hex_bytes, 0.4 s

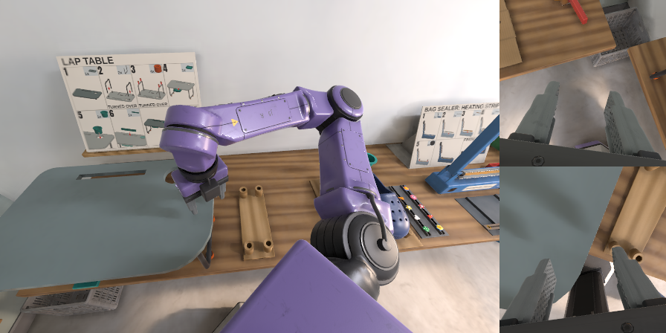R -103 370 237, -8 99 9, 80 1 59, 61. L -542 277 -201, -52 82 22, 36 -1 93, 50. Base. Head -44 47. Camera 678, 0 73 68, 100 0 0

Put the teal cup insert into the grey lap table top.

85CD088837E67AA9D043080080080080080080078C800800800800800
